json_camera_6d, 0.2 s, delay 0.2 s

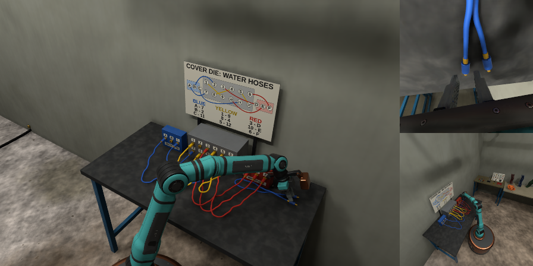R 480 336 1573, 43 84 34, 41 -51 75, 28. Base. Camera 1220, 0 -82 -57
{"arm": {"position": [0.480, 0.336, 1.573], "rotation": [-0.805, 0.185, 0.564, 0.409, -0.515, 0.753], "gripper": 0.028}, "base": [0.000, 0.000, 0.000]}

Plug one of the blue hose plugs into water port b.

{"arm": {"position": [0.485, 0.346, 1.578], "rotation": [-0.802, 0.181, 0.569, 0.417, -0.512, 0.751], "gripper": 0.028}, "base": [0.000, 0.000, 0.000]}
